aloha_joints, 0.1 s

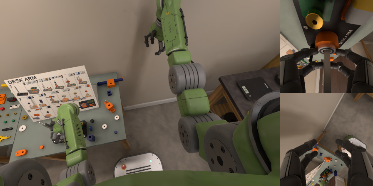R joints 3 26 62 26 135 135 -83, 653 -201 338, 14 9 -99, -84 -52 -16, 49, tips 19 -33 146, 18 32 147, -18 33 147, -18 -34 147. L joints 14 -13 25 76 108 102 146, 378 440 52, -10 64 -76, -99 -15 1, 36, tips 18 27 132, 18 -26 131, -18 -12 126, -18 12 126. Torso joints 831. Base. Camera 99 -13 860, 48 -9 -87, -19 -98 0
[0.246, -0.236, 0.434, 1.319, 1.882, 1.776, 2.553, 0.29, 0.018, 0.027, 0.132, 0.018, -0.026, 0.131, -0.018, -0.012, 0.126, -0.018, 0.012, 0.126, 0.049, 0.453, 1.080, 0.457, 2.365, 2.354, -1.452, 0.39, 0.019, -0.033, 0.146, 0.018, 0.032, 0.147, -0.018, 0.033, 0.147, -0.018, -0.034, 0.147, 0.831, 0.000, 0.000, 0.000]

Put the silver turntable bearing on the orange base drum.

[0.247, -0.235, 0.434, 1.318, 1.881, 1.776, 2.553, 0.30, 0.018, 0.028, 0.132, 0.018, -0.027, 0.131, -0.018, -0.014, 0.127, -0.018, 0.014, 0.126, 0.049, 0.454, 1.080, 0.457, 2.365, 2.353, -1.452, 0.39, 0.019, -0.033, 0.146, 0.018, 0.033, 0.147, -0.018, 0.033, 0.146, -0.018, -0.033, 0.146, 0.831, 0.000, 0.000, 0.000]
